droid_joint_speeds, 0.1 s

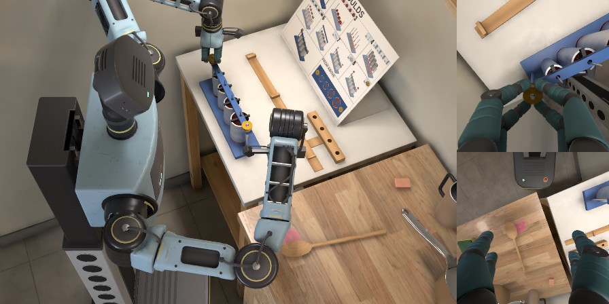R joints 85 17 -65 100 89 -114 -8, 411 -17 268, 0 0 -100, 0 100 0, 112, tips 19 -66 131, 19 66 131, -19 66 131, -19 -66 131. L joints 64 126 -77 131 -84 74 -91, 244 474 141, 0 0 -100, -12 -99 0, 3, tips 19 9 130, 19 -10 131, -19 -10 130, -19 10 131. Torso joints 772. Base. Camera 277 -747 1550, 1 53 -85, 100 -1 0

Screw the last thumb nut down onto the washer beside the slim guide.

[-0.01, 0.00, -0.01, 0.00, -0.02, 0.01, 0.00, 0.00, 0.000, 0.000, 0.000, 0.000, 0.000, 0.000, 0.000, 0.000, 0.000, 0.000, 0.000, 0.000, 0.10, -0.03, -0.09, -0.01, -0.06, 0.03, -2.05, 0.99, 0.000, 0.000, 0.000, 0.000, 0.000, 0.000, 0.000, 0.000, 0.000, 0.000, 0.000, 0.000, 0.009, 0.000, 0.000, 0.00]
